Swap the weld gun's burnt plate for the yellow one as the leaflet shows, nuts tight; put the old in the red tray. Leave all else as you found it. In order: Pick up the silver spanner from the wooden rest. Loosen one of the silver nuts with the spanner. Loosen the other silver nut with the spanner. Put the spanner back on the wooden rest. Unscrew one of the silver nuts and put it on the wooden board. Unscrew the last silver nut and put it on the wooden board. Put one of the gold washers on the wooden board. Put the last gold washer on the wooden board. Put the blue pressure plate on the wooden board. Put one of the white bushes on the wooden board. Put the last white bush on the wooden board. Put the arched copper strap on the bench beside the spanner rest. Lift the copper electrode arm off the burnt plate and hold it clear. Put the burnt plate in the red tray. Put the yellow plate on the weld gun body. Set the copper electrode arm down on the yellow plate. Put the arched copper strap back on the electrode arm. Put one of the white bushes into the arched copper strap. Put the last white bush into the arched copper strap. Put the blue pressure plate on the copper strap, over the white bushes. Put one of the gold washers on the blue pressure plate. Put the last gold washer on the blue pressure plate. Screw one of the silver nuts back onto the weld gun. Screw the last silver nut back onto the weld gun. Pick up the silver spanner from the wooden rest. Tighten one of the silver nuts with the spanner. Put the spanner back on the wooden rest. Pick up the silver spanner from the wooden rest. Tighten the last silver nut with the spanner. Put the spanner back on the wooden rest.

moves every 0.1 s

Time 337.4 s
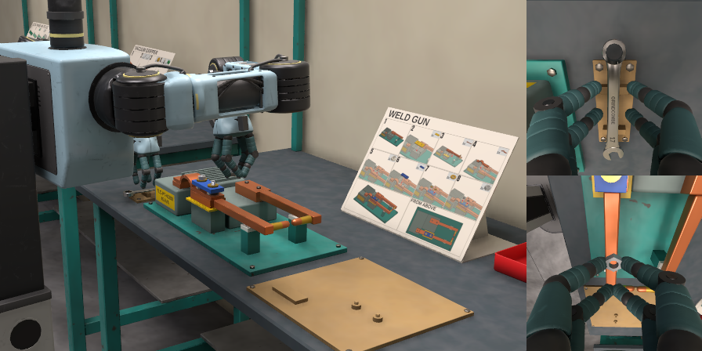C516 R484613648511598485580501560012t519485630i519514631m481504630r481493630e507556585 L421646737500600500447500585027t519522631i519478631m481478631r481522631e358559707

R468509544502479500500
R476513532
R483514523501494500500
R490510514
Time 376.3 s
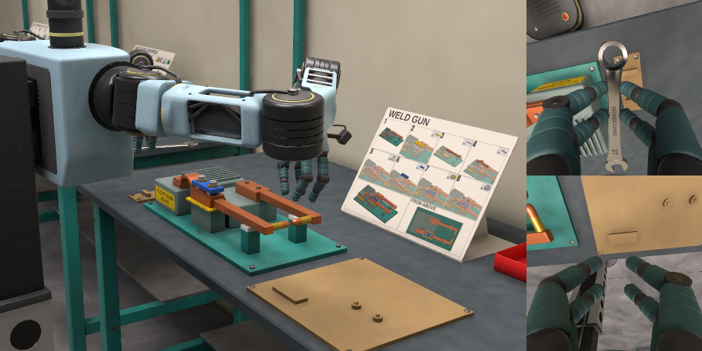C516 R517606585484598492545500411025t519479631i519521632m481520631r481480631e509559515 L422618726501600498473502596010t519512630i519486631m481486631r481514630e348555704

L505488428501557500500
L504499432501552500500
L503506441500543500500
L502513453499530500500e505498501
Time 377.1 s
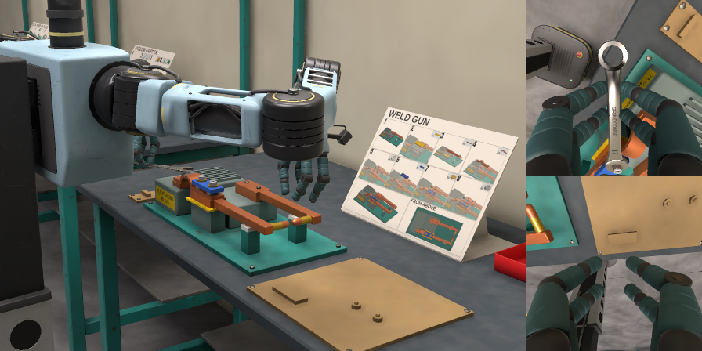C516 R517606585484598492545500411025t519479631i519521632m481520631r481480631e509559515 L424622695501600500546500589010t519512630i519486631m481486631r481514630e348555704

Re501498501
L499502497
hold
hold
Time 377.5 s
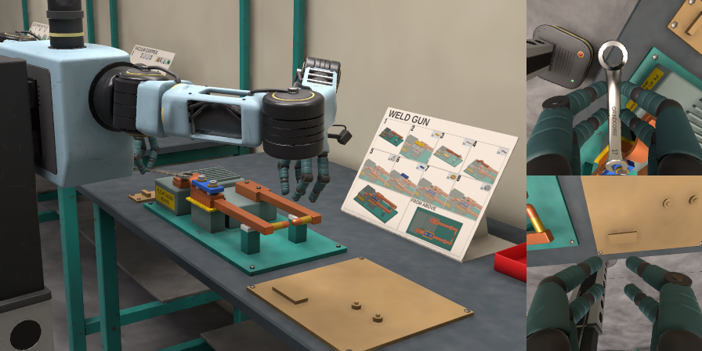C516 R517606585484598492545500411025t519479631i519521632m481520631r481480631e509559515 L424624693501600499546500589010t519512630i519486631m481486631r481514630e349555704

hold
L506500498
L512501497500499499500
L516501496
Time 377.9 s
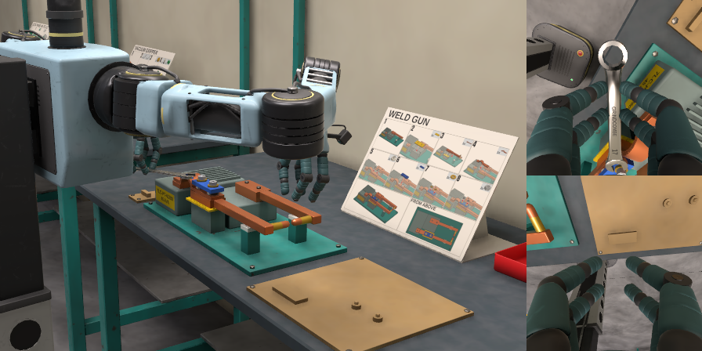C516 R517606585484598492545500411025t519479631i519521632m481520631r481480631e509559515 L427624693501600499545500589010t519512630i519486631m481486631r481514630e351555705

L516500496
L515499496
L513499497500501499500
L511499500500503499500
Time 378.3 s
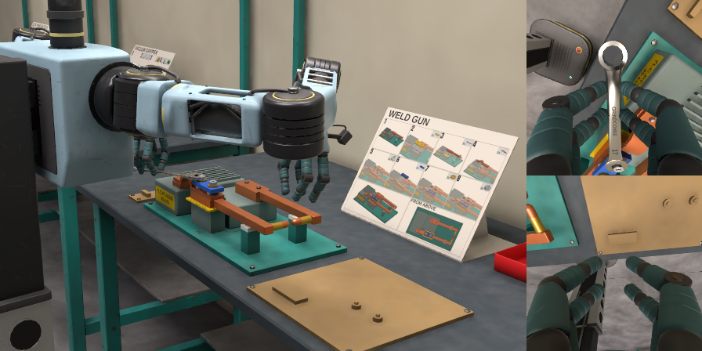C516 R517606585484598492545500411025t519479631i519521632m481520631r481480631e509559515 L432624692501600499546500589010t519512630i519486631m481486631r481514630e357553707

L511499505500507500500t500483492r500473485
L515499516500517500500
L520499527500527499500
L526499532500535499500
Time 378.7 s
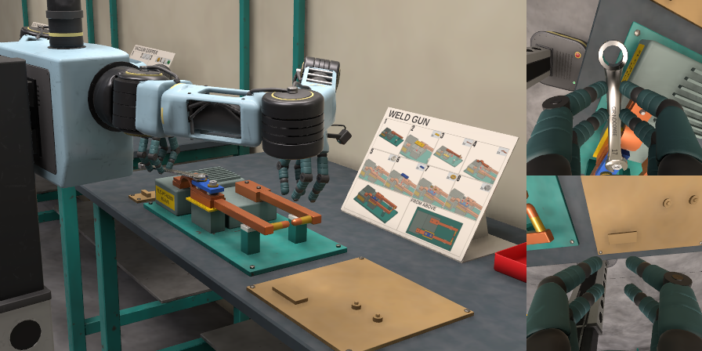C516 R517606585484598492545500411025t519479631i519521632m481520631r481480631e509559515 L437625698501600498563501578010t519512630i519486631m481486631r481514630e362552708

L531499533500539499500
L536499530501541499500
L540499526501541499500
L543498521501541499500
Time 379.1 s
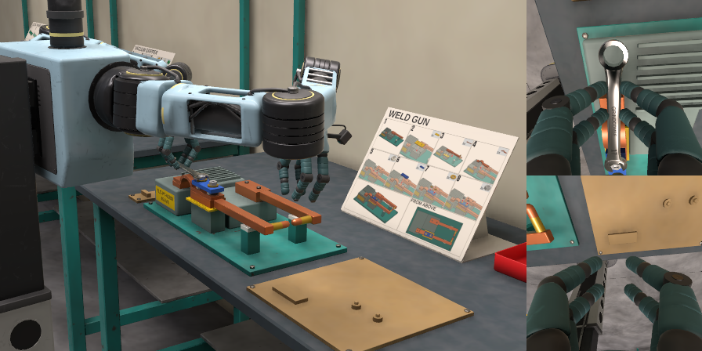C516 R517606585484598492545500411025t519479631i519521632m481520631r481480631e509559515 L449625708500600498591501541010t519513630i519486631m481486631r481513630e373551709

L545498515500540499500
L546498510501540499500
L547499504501540499500e550501493
L548499498501541499500e549502490
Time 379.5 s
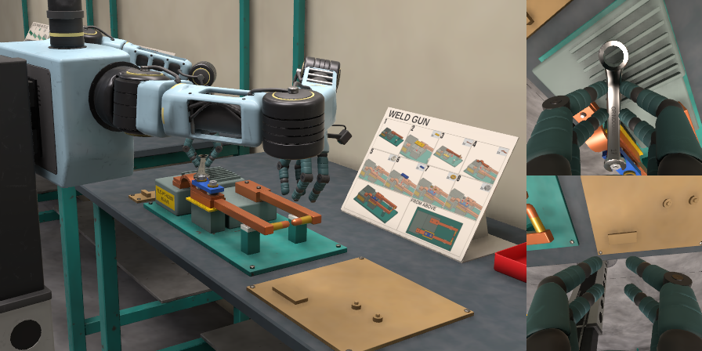C516 R517606585484598492545500411025t519479631i519521632m481520631r481480631e509559515 L464625711499600498600501496010t519512630i519486631m481486631r481513630e388552708

L548499493500541499500e549504487
L546499487500540499500e546505485
L544499482500539499500e544504482
L538499480500536498500
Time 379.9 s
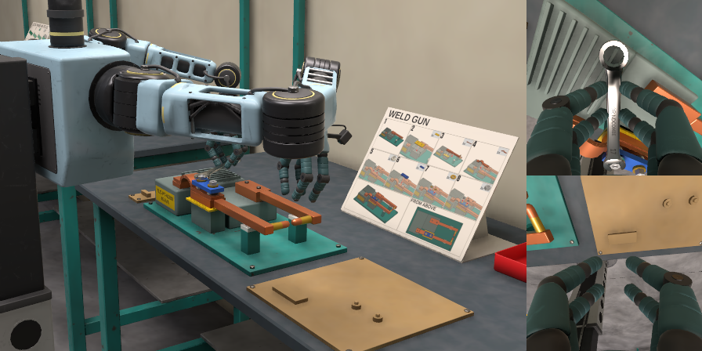C516 R517606585484598492545500411025t519479631i519521632m481520631r481480631e509558515 L479625707498600498587501451010t519512630i519486631m481486631r481513630e404553704

L531499480500530498500
L520498485500520499500
hold
R499500500
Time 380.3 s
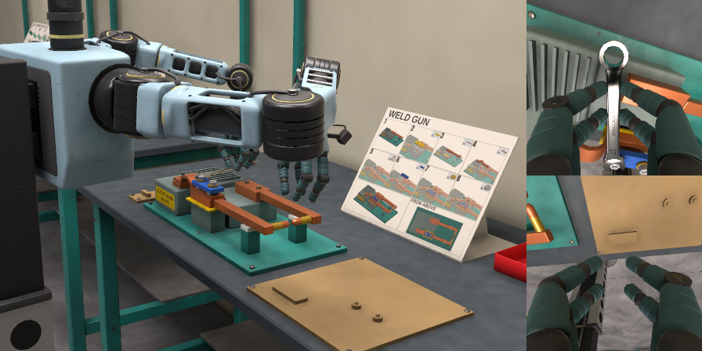C516 R517606585484598492545500411025t519479631i519521632m481520631r481480631e509559515 L486625703498600499574501433010t519512630i519486631m481486631r481513630e412554700

hold
hold
hold
L506499494500506499500t500484493r500475486
L512499488500513499500
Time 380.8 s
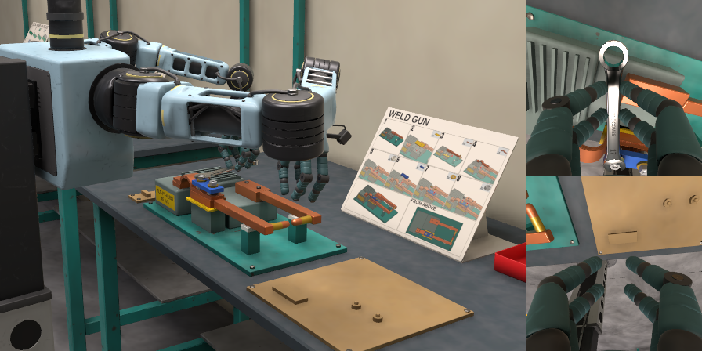C516 R517606585484598492545500411025t519479631i519521632m481520631r481480631e509559515 L486625703498600499573500431010t519512630i519486631m481486631r481513630e412554700

L517499481500520499500
L519499477500524500500
L518499474500526500500
L517498472500527500500
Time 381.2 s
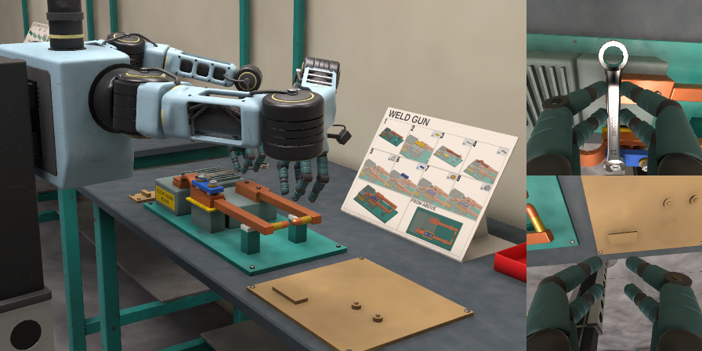C516 R517606585484598492545500411025t519479631i519521632m481520631r481480631e509559515 L492625696498600499553500415010t519512630i519486631m481486631r481513630e417555696

L514498470500527499500
L513499469500527499500
L510499470500525499500
L507499473500522500500
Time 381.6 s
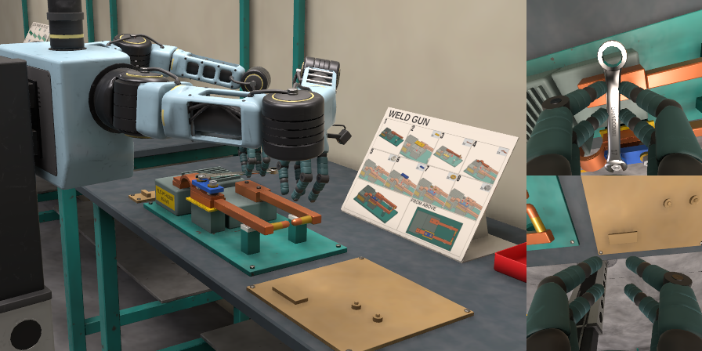C516 R517606585484598492545500411025t519479631i519521632m481520631r481480631e509559515 L496625688498600500526500403010t519512630i519485631m481486631r481513630e421555693

L505498480500515500500
hold
hold
L501499495
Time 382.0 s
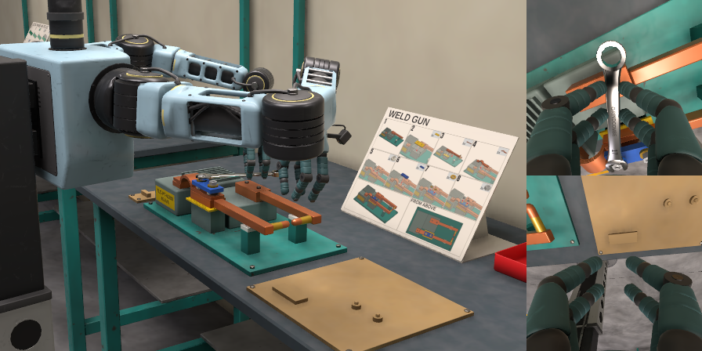C516 R517606585484598492545500411025t519479631i519521632m481520631r481480631e509559515 L497625684498600501513501401010t519511630i519485631m481486631r481513630e423555691

Lt500486494i500529484m500529485
hold
L501499497499499500500
L500498499499498500500
L499498502499497500500
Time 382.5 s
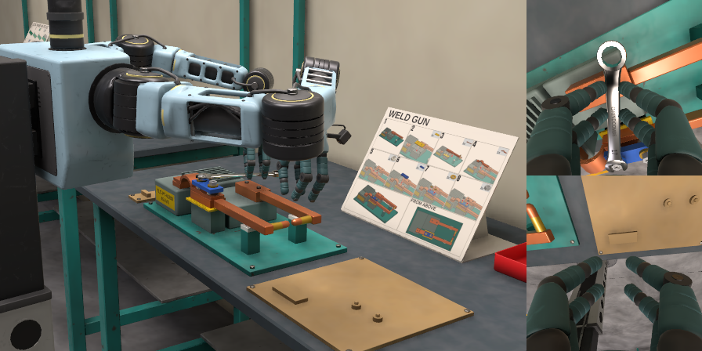C516 R517606585484598492545500411025t519479631i519521632m481520631r481480631e509559515 L497625684498600500514500401011t519512630i519485631m481486631r481513630e423555691

L499499504500496500500
L501499506500496500500i500530483m500529484
L506499507
L511499508
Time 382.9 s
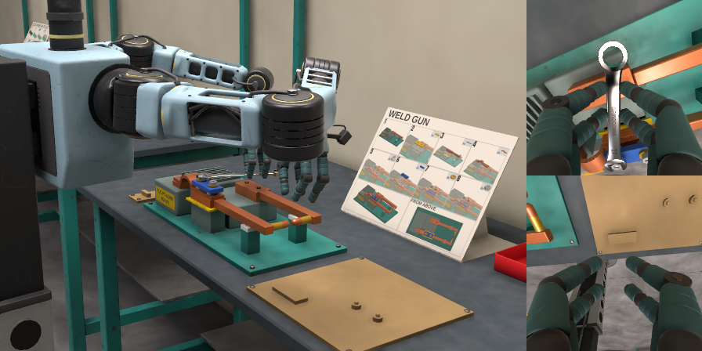C516 R517606585484598492545500411025t519479631i519521632m481520631r481480631e509559515 L497625685498600500517500401010t519512631i519486631m481486631r481513630e423556691

L514499509
L513495508
L508487506
L497484510501491499500
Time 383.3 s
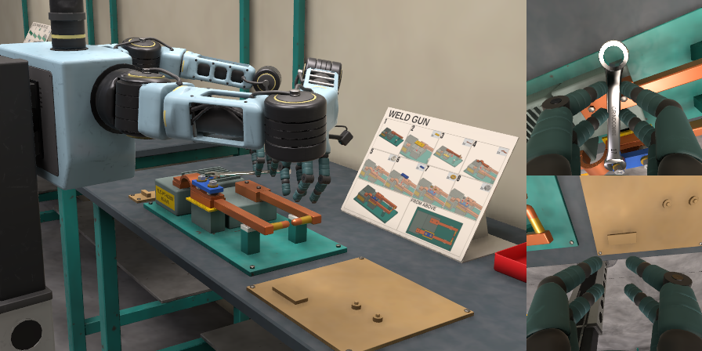C516 R518607585484598492545500411025t519479631i519521632m481520631r481480631e509559515 L502624688498600499518500402010t519513631i519486630m481486631r481513630e427557687

L482487522501477499500
L467493535500461500500
L457497545500450500500
L452498549500445500500
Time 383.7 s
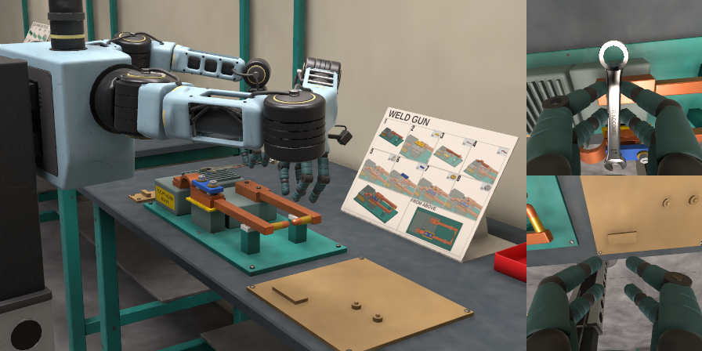C516 R517607585484598492545500411025t519479631i519521632m481520631r481480631e509559515 L495620697499600500551500414010t519513631i519486630m481486631r481513630e419554695

L451498549500443500500e458491527
L455500544499450501500
L462503537499463501500
L470507529500477501500
